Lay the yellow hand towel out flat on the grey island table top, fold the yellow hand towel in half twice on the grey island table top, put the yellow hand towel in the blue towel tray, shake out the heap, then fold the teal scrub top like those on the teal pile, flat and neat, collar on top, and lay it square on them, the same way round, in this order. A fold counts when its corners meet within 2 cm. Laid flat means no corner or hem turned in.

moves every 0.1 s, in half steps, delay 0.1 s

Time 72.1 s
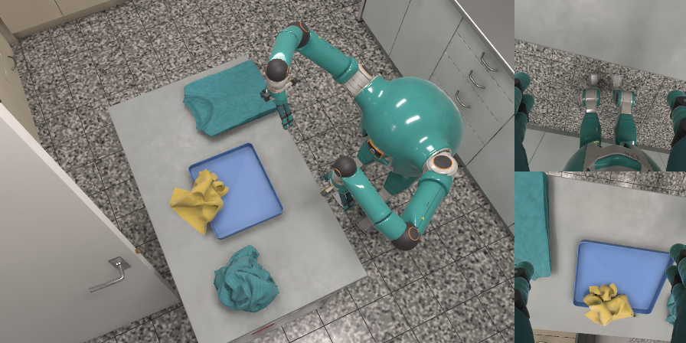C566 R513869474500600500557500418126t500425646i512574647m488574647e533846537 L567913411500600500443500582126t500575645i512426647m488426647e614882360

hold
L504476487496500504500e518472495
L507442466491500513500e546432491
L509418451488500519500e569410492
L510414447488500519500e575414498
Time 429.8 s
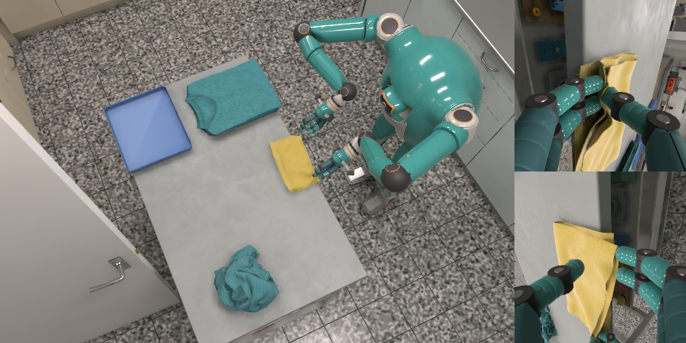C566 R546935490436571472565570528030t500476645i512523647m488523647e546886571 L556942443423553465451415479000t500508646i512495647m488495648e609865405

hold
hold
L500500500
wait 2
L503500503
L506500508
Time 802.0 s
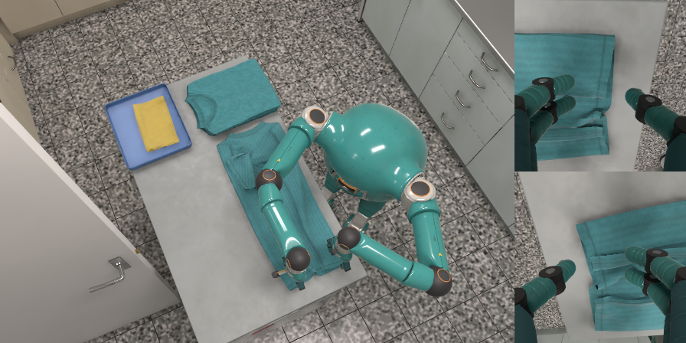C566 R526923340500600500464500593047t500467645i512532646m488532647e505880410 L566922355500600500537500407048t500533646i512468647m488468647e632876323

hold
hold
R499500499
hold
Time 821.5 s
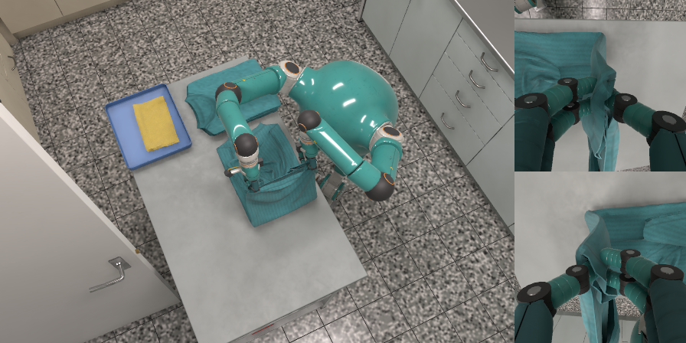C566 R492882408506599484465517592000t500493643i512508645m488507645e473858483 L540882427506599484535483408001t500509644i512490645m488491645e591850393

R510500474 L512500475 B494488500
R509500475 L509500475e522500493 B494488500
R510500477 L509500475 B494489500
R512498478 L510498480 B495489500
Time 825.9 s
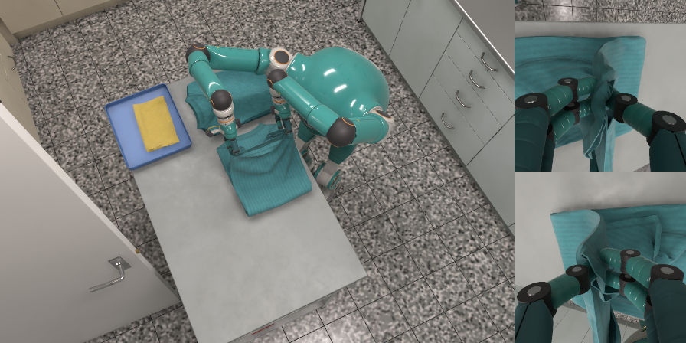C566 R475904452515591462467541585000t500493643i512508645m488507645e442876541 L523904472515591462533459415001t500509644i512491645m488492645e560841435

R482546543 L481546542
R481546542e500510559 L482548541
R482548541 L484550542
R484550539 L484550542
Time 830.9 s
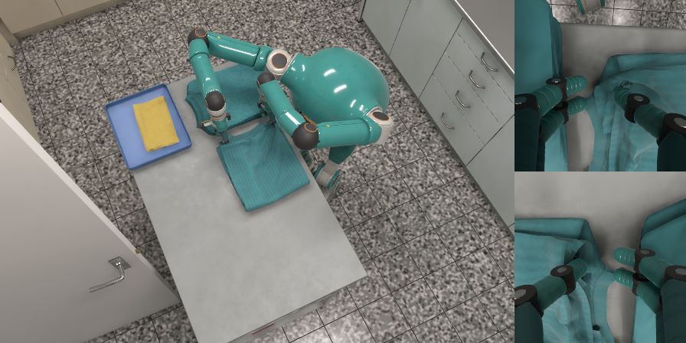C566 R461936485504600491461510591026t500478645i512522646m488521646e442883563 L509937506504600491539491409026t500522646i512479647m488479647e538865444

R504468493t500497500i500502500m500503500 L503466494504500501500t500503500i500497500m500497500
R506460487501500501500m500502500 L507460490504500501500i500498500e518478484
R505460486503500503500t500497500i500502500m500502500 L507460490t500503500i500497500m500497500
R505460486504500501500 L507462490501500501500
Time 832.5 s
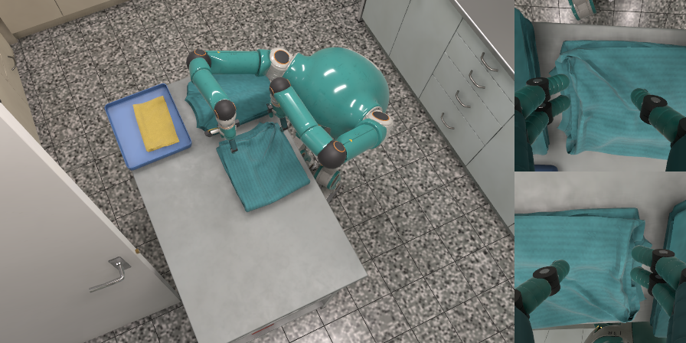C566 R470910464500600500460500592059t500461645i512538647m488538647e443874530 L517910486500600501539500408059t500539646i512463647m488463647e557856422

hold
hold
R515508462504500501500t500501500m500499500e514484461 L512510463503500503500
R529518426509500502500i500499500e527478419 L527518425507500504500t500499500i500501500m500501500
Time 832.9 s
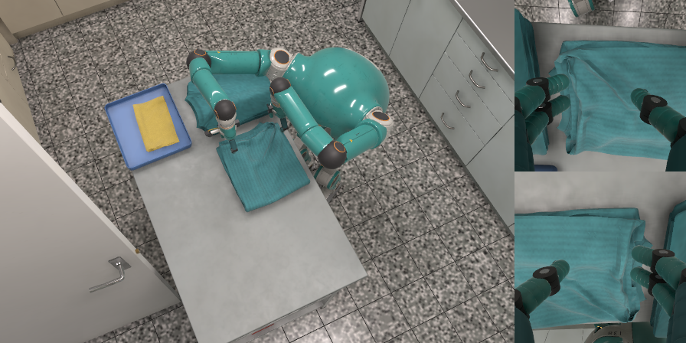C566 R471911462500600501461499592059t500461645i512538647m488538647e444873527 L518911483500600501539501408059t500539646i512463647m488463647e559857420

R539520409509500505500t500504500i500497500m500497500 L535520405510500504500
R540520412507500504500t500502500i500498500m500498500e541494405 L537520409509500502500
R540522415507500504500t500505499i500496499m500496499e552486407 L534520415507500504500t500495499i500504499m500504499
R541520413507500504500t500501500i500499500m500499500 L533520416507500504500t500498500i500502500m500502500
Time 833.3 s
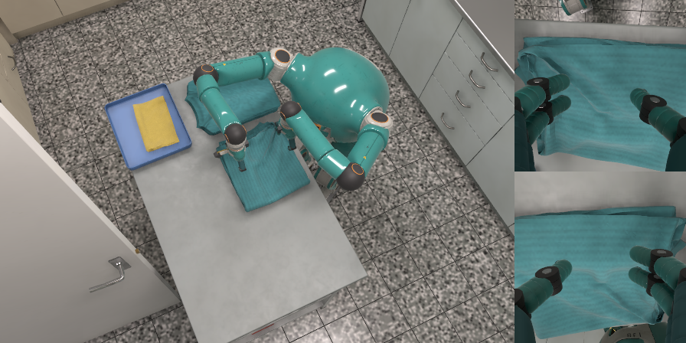C566 R479915443497600508461492592054t500464645i512535647m488535646e454870506 L526915464497600508539509408056t500537645i512464647m488464647e576865403

R539520409507500504500 L535520413509500502500t500495499i500504499m500504499e592534449
R537526409507500504500t500500501 L537522412509500502500t500500501i500500501m500500501
R537526409507500504500i500499500m500499500 L535522410507500504500i500501500m500501500
R537522415507500504500i500499500m500499500 L535522413506500503500t500500501
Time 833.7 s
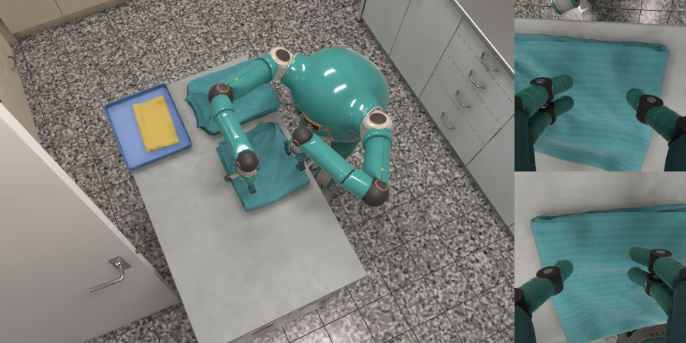C566 R488920423494599514461485591053t500465646i512535647m488535647e470873486 L533920445494599514539516409052t500535646i512466647m488466647e597873393

R530516428506500503500t500504499i500497500m500497500 L529518426506500503500t500499500
R523514442503500503500t500501500i500499500m500499500 L521514444504500501500
R519512450503500503500i500499500 L516510452504500501500e548508498
R515510460503500503500 L514508461
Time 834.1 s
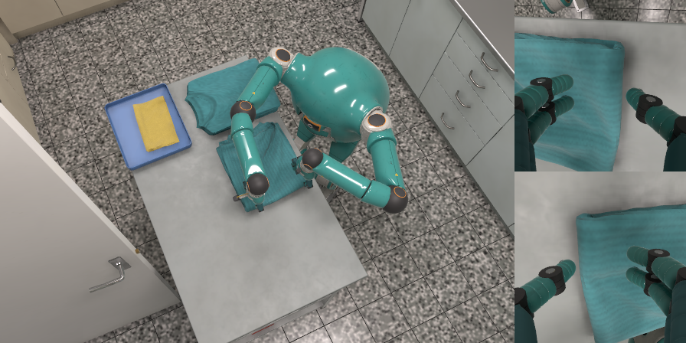C566 R493923410493598519461480590049t500467646i512533647m488533647e489877472 L539923432492598519539520410050t500534646i512467646m488466646e611878391

R510504477t500499500 L509504478501500501500
L503502494
hold
R497500500
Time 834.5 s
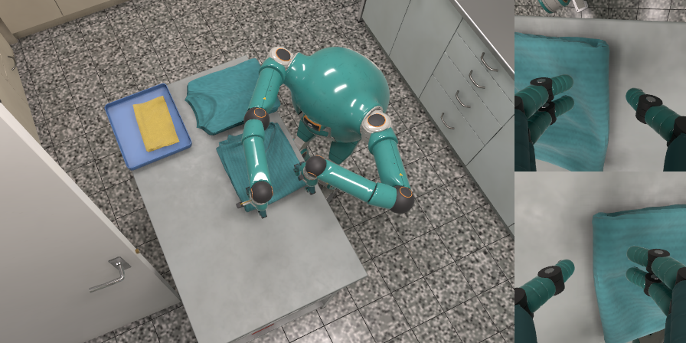C566 R495924407492598519461479590050t500466646i512533647m488533647e496878470 L540924429492598519538521410050t500534646i512467646m488466646e614878391

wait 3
R500500500 L500500500
hold
hold
R500518508500502500500t500502500i500499500m500499500 L497520506500496500500t500498500
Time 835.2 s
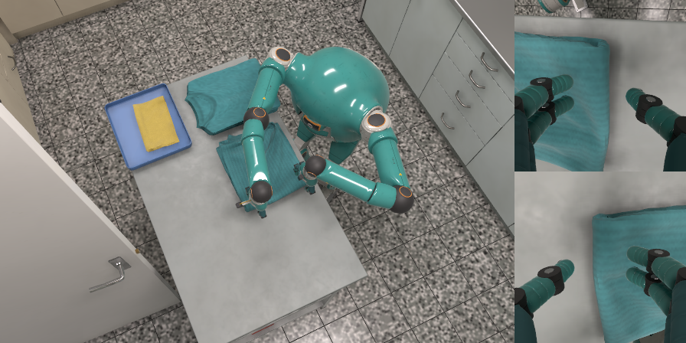C566 R494924407492598519462479590050t500466646i512533647m488533647e496878470 L540924429492598519538521410050t500534646i512467646m488466646e614878391

R499538516500506500500t500507498i500495499m500495499 L495540514500494500500t500494499i500504500m500504500
R497546521500508500500t500502500i500498500m500499500 L492548517500494500500t500496500i500503500m500503500
R498542520500506500500t500508498i500493499m500493499 L492544515500492500500t500495499i500504500m500504500
R498534514t500500501i500499501m500498501 L495536509t500488497i500509498m500509498
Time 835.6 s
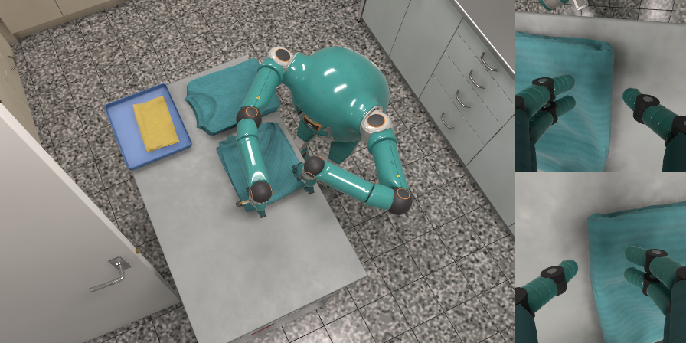C566 R494931410492598519465479591044t500470645i512530646m488531646e486881473 L539932431491598519542521412044t500530645i512469647m488469647e612882390

R499528507t500506499i500495499m500495499 L497528506t500501500i500502500m500502500
R499526504t500497501i500501501m500501501 L499524501
R499524504i500501500m500501500 L499524501i500497501
R497522503 L499524501
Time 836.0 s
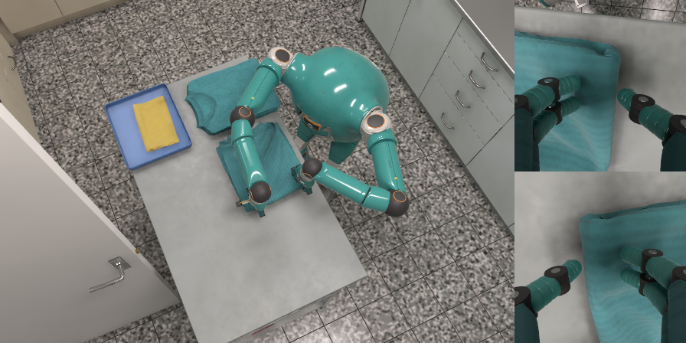C566 R494938412493598519466479592038t500472645i512528646m488528646e483883474 L538938432491598519544521412039t500528645i512472646m488472646e611884389

R499520504t500499500 L497522503
R500514503
hold
L501500501
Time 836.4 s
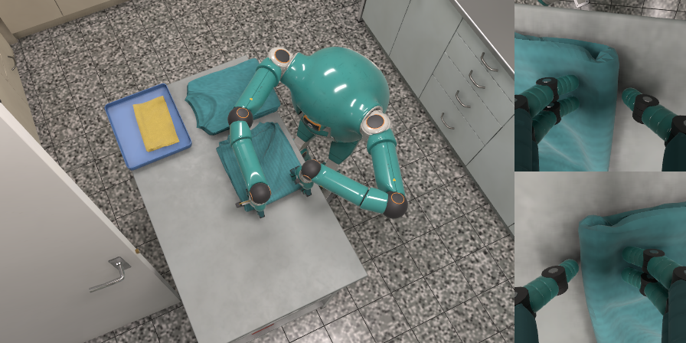C566 R494941413493598519466479592041t500470645i512529647m488529646e482885474 L538941433491598519544521412041t500530645i512472646m488472646e610886389

hold
hold
R500502500 L500502500
R500504500 L500504500i500499500
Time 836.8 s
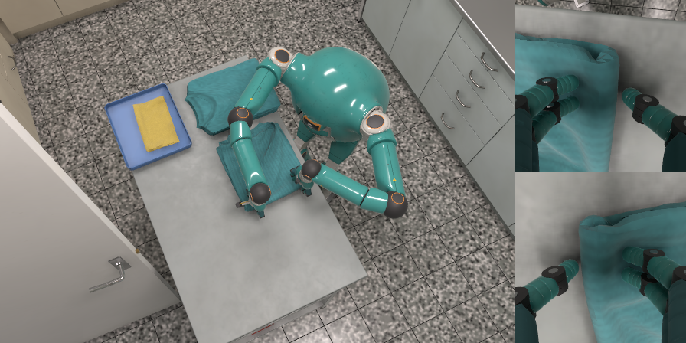C566 R494941413493598519466479592041t500470645i512529647m488529646e482885474 L538941433491598519544521412041t500530645i512472646m488472646e610886389

R499506501 L499506501
R499506501 L499506501
R499506501 L499506501
R499506501 L500506500
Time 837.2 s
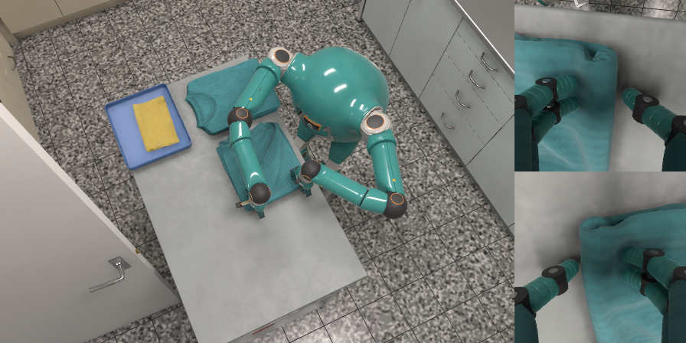C566 R494942413493598519466479592041t500470645i512529646m488529646e481885474 L538942433491598519544521412042t500530645i512471646m488472646e610886389

R499508501 L500506500m500499500
R499508501
R499508501 L499506501
Rt500499501 Lt500501501
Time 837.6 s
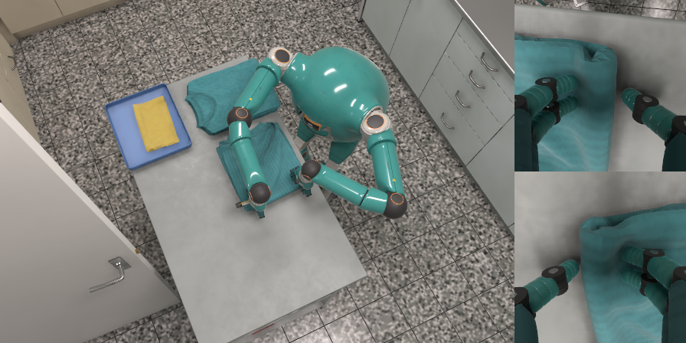C566 R494943413493598519466480592041t500471645i512529646m488528646e481885474 L538943433491598518544520412042t500530645i512471646m488471646e610886389

hold
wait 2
R497508503t500505499i500495499m500496499 L499506501t500494499i500505499m500505499
R496506504t500512497i500491498m500491498 L497504503t500487497i500510498m500510498
R497506506t500520494i500485496m500485496 L499504504t500479493i500516496m500516496
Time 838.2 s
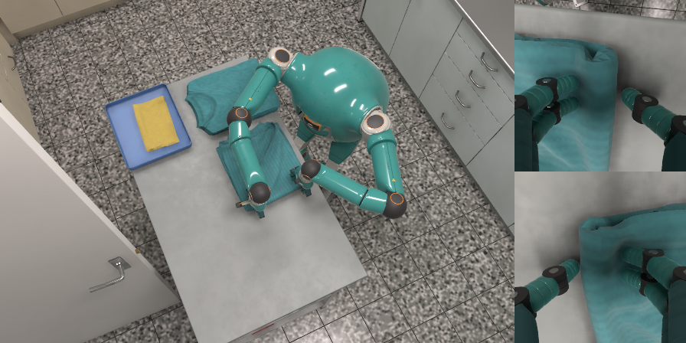C566 R494943413493598519466480592033t500475644i512525646m488525646e480885475 L537943434491598518544520412033t500525644i512475646m488475646e609886389

R499502504t500523491i500481494m500481494 L499502504t500481493i500516496m500516496
R499502504t500518492i500483495m500483495 Lt500482493i500517495m500517495
R497504503t500513495i500486496m500487496 L499502501t500487496i500513497m500513497
R497504503t500510498i500489498m500489498 L497502503t500491497
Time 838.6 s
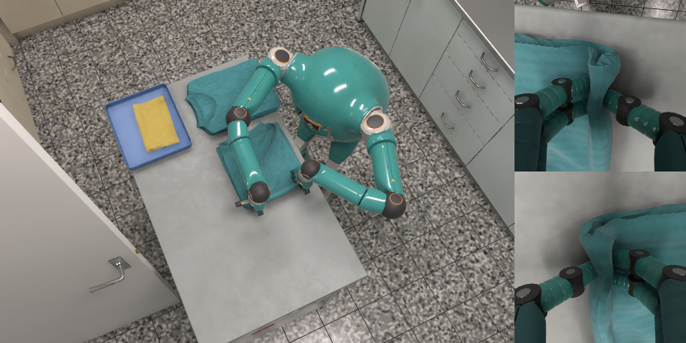C566 R493943414493598519466479592005t500491639i512513643m488513643e479885475 L537943434490598519543521412004t500509640i512487643m488487643e609887389

Rt500508498i500491498m500491498 L497504503t500494499i500508499m500508499
R499504501t500507499i500492499m500492499 Lt500497500i500505499m500506499
R499506501t500504499i500495499m500494499 Lt500499501i500502500m500503500
Rt500501501i500497500m500497500 Lt500500501i500501500m500501500
Rt500500501i500498500m500498500 Lt500501502i500500501m500500501
Rt500499501i500499500m500499500 Lt500501501i500499501
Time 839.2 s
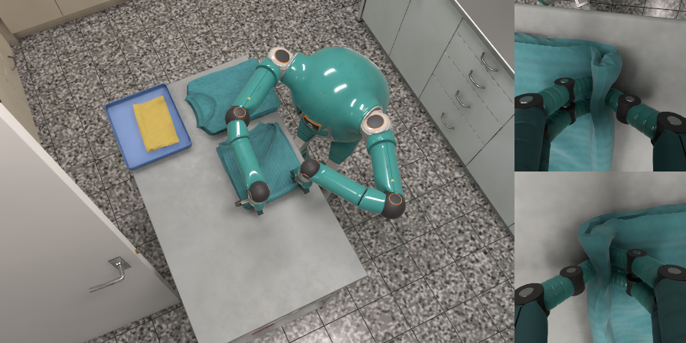C566 R493943414493598519466479592008t500488643i512513645m488513645e479885475 L537943435490598519544521412008t500513644i512488645m488488645e609887389

Rt500507498i500493498m500493499 Lt500493498i500505499m500505499
Rt500516493i500487495m500487496 Lt500484492i500512495m500512495
R500504500t500519490i500484493m500484494 Lt500479489i500516493m500516493
Rt500519490 Li500515494
Rm500484494
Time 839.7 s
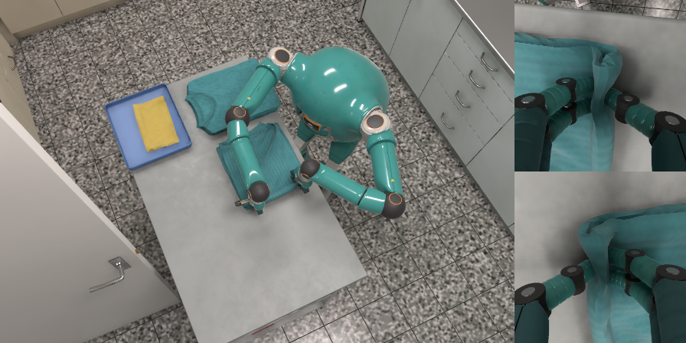C566 R493943415493598519466479592004t500490643i512511645m488512645e479885475 L537943435490598519544521412004t500510643i512490644m488489644e609887389

R499504499i500485494
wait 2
R497496503497500500500i500484493m500484493 L499494504497502497500
R495488509494498497500 L499484510496504496500
R493484510494496497500t500519490 L496480513494506497500
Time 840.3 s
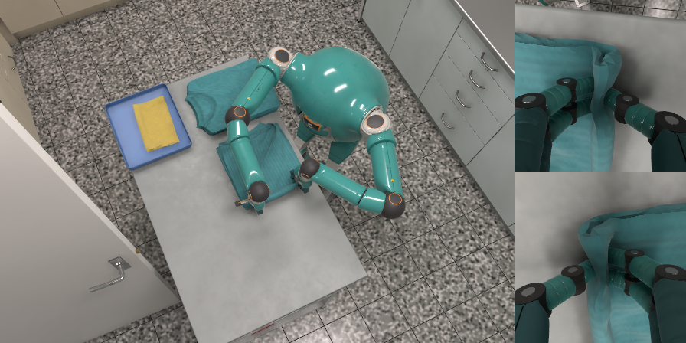C566 R493942415493598518465480592004t500490643i512511645m488511645e477884477 L537942435492598518543520412003t500510643i512490644m488490644e607886389

R493482510494496497500 L495480512494506497500m500515494
R495480509493496499500 L496480510494506497500i500515494
R495478512493496496500 L496478510493504496500t500481490
R492472517493498496500 L494470516493502496500
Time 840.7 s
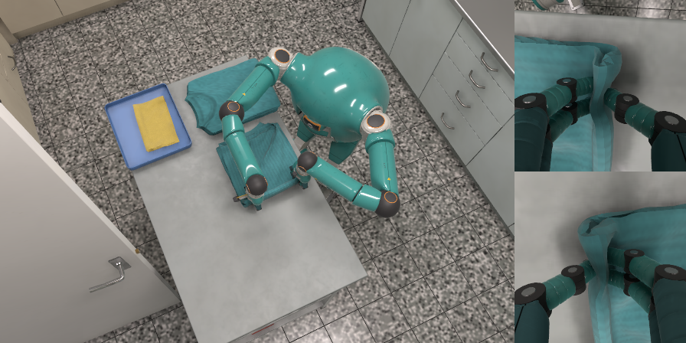C566 R492938417494599513462485591004t500490643i512511645m488511645e472882481 L536938437494599514540515409003t500510643i512490645m488490645e602883390

R491466522493500496500 L490464523493502496500
R490462523491500498500 L488464525493500496500m500515493
R488460525493500496500 L488464525491500495500
R488462525491500495500 L488462525490500496500
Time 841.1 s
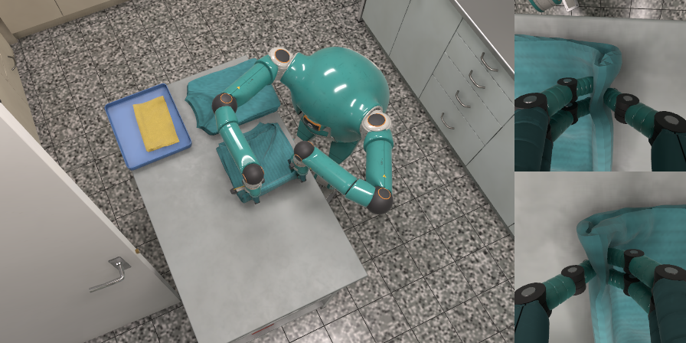C566 R490931422496600507461492592004t500490643i512510645m488511645e465877488 L534930442497600508539509408003t500510643i512490645m488490645e593878392

R488464525491500495500 L490462526491500498500
R488464525493500496500 L491462525493500496500
R488462525491500498500 L490462523491500495500
R486458528490500496500 L489458527490500496500
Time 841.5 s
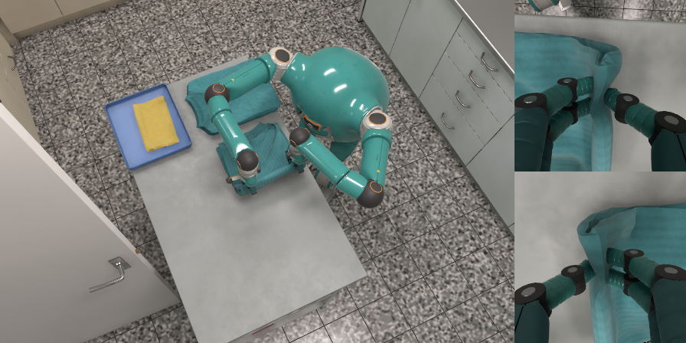C566 R487923427500600501461499592004t500489643i512510645m488511645e459874496 L532922447500600502539501408003t500511643i512490645m488490645e585871396

R485456532491500495500 L489456533490500496500e462456533
R485456532491500495500 L488454535490500496500
R485456532490500496500 L489456533488500495500t500480489
R485454532488500495500 L486456533488500495500
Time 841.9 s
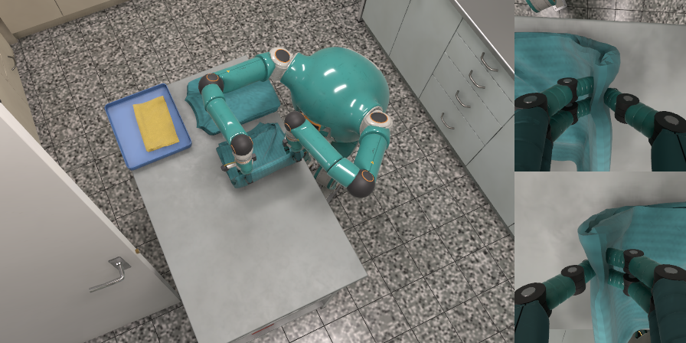C566 R485914432502600494461506592004t500489643i512510645m488510645e455872503 L530914453503600495539494408003t500511643i512490645m488490645e579864402

R485454535490500496500 L486456533490500493500
R486454533490500496500 L486454533490500496500
R487456529491500495500 L486456530490500496500
R490472518 L491472519
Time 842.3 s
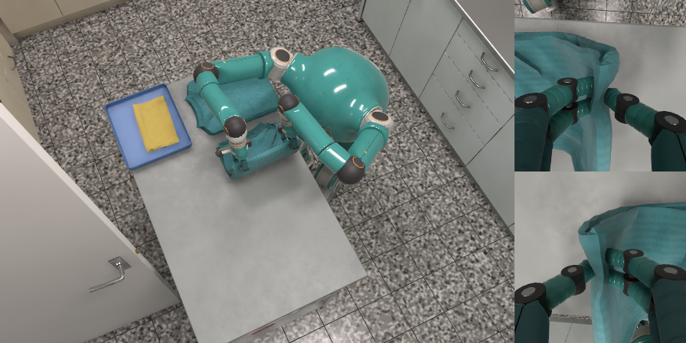C566 R481903440506599485462516591004t500489643i512510645m488510645e450868515 L526903461506599486539484409003t500511643i512490645m488490645e569855413

R495490506499500499500
hold
hold
hold
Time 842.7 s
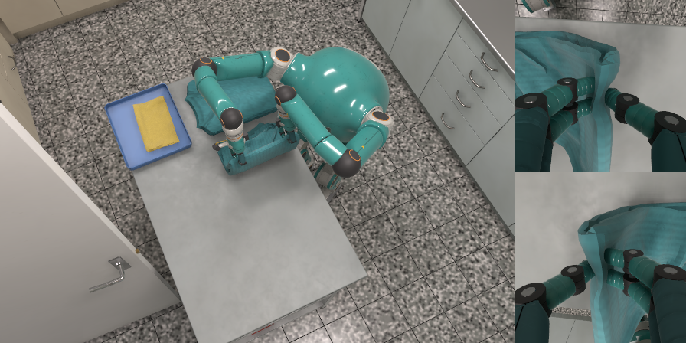C566 R480901441507598484462518591004t500489643i512510645m488510644e450868516 L525900462508598484539483410003t500511643i512490645m488490645e568854414

hold
hold
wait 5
R500496503 L500496503499500499500
R495480517493500496500 L494480516491500498500
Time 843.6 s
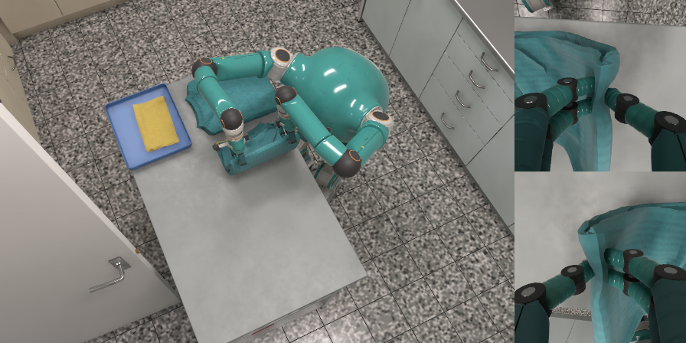C566 R480901441507598484462518591004t500489643i512510645m488510644e450868516 L525900462508598484539483410003t500511643i512490645m488490645e568854414

R488462535486500495500 L485464532486500495500
R482454543481498494500 L479454541483500492500e468460568
R484454545483498492500e486492569 L479454538483500492500
R484456542483500492500 L480454534481500494500
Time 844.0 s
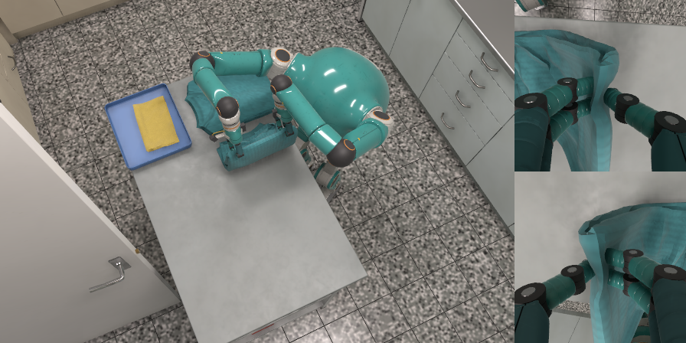C566 R478893448511596474462528588004t500489643i512510644m488510644e446867529 L522893468512596474538472412003t500511643i512490645m488490644e561847427

R485458538484500494500 L482458532483500495500e484462572
R488474525 L488476522
R496490510
R501498499500500500500 L500500497
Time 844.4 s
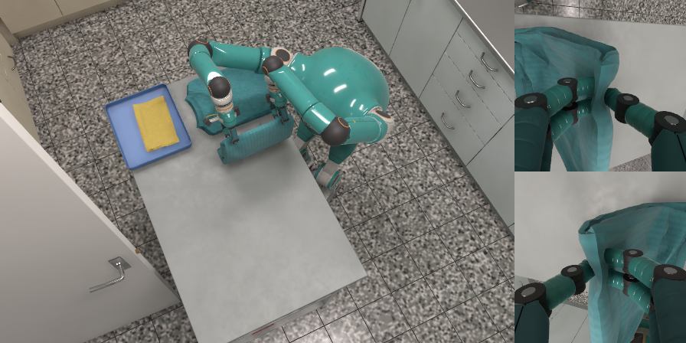C566 R475886455514593466463537585004t500489644i512510644m488510644e445867537 L519886474515593466537463415003t500511643i512490645m488490644e559842437

hold
R500500500
R501492499 L500494503497500500500e503490506
R503478497e496500486 L500480503e505478510
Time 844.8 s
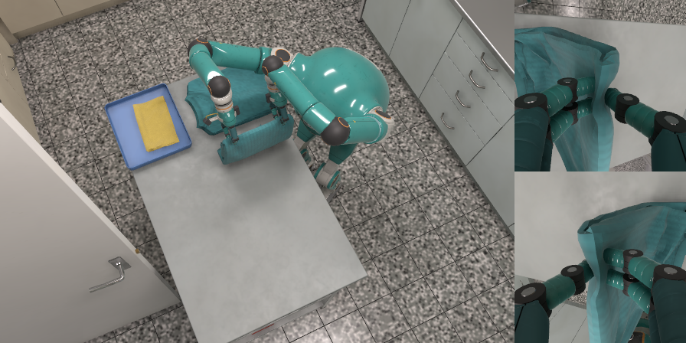C566 R475886455514593465463537585004t500489644i512510644m488510644e445866537 L519886473514593466537463415003t500511643i512490645m488490644e559841437

R503462500e495494482 L502464504e508462510
R500450503499500501500e499480486 L503452503e509454508
R501438501e504468487 L501442501499500501500e508452510
R501444501e507466490 L501444501e506454508
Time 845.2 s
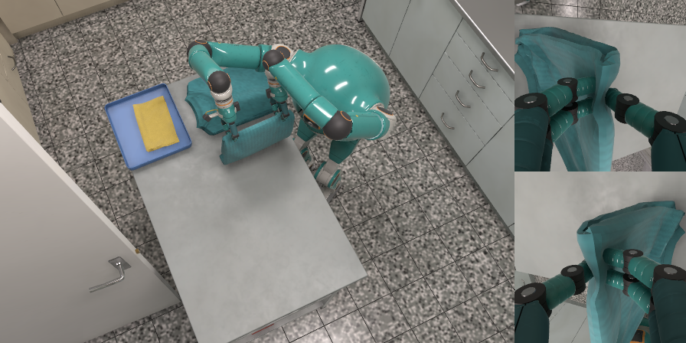C566 R475876455514593465463538585004t500489644i512510644m488510644e445862533 L520877474514593465537462415003t500511643i512490645m488490644e561832439

R500450500e507462495 L501450501e506454508
R500456500500500500500e507462501 L500456500e507456507
R501458501e509462502 L500458500e507458507
R500460500e509464502 L500460500e507460507
